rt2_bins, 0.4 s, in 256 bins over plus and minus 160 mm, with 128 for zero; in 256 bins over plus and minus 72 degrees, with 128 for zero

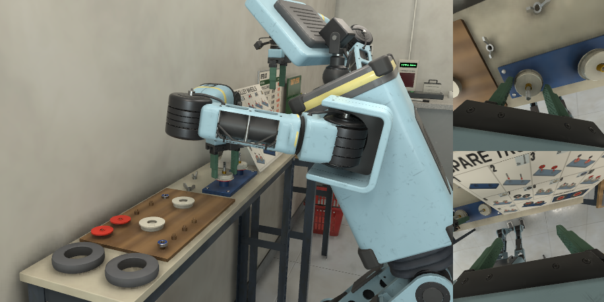R 365 -300 285, 0 0 -100, 0 -100 0, 110. L 424 34 46, 0 0 -100, -50 -87 0, 62. Base. Camera -41 1190 421, 36 -90 -24, -93 -38 2

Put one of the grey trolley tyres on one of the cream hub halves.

0 128 128 128 128 128 128 0 127 142 159 128 128 131 112 128 128 128
